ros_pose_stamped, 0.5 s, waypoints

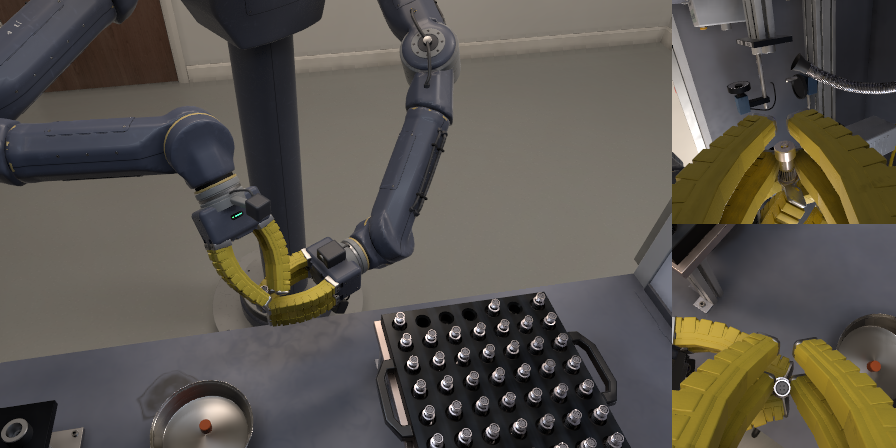R 564 -402 191, 64 -4 -77, -6 -100 0, 9. L 548 -406 147, -10 -100 -1, 100 -10 0, 7. Camera 971 -640 806, -52 47 -71, 67 74 0
right_pose: {position: {x: 0.5642, y: -0.4023, z: 0.1910}, orientation: {x: 0.939, y: -0.029, z: 0.343, w: 0.008}}
right_gripper: {position: 0.0093}
left_pose: {position: {x: 0.5478, y: -0.4059, z: 0.1471}, orientation: {x: 0.526, y: 0.478, z: -0.521, w: 0.473}}
left_gripper: {position: 0.0070}

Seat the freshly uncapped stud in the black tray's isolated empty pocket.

right_pose: {position: {x: 0.5638, y: -0.4013, z: 0.1904}, orientation: {x: 0.940, y: -0.031, z: 0.339, w: 0.005}}
right_gripper: {position: 0.0071}
left_pose: {position: {x: 0.5478, y: -0.4059, z: 0.1471}, orientation: {x: 0.523, y: 0.475, z: -0.523, w: 0.476}}
left_gripper: {position: 0.0220}
